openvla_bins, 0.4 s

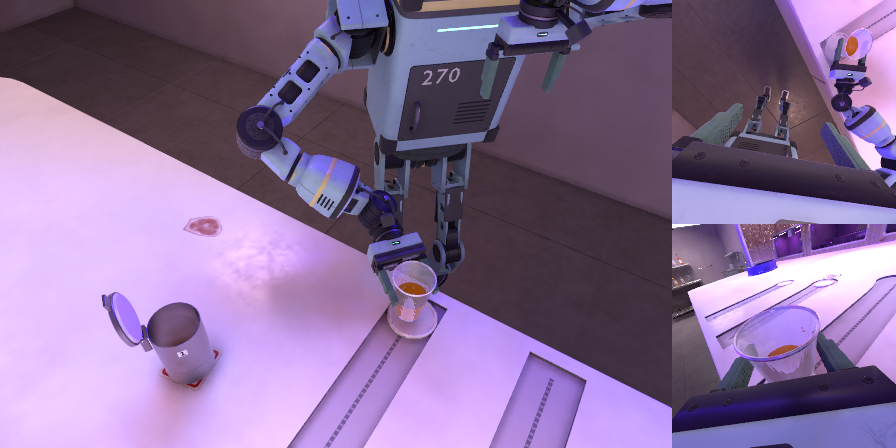R 157 139 931, 31 81 -50, -95 23 -22, 77. L 328 -248 838, 0 70 71, -98 13 -13, 110. Camera 857, 0 -70 -71

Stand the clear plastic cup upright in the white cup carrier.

135 132 133 128 127 127 173 128 128 128 128 128 128 255
